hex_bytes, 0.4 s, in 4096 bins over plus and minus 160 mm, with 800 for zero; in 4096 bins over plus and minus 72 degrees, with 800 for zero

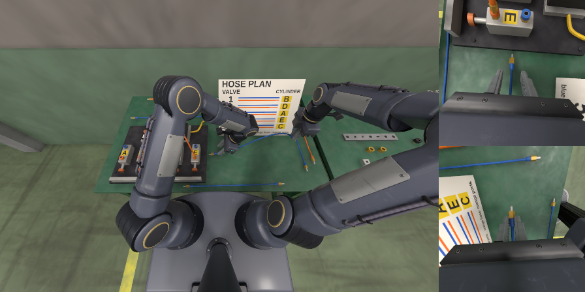R 327 532 357, -4 100 0, 1 0 -100, 10. L 3 651 355, -49 87 0, 0 0 100, 35. Base. Head 0 60. Camera 714, 0 87 50, 100 0 0

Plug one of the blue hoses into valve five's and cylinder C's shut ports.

800800800800800800FFD84580999280B8417F6CC8800800800800800
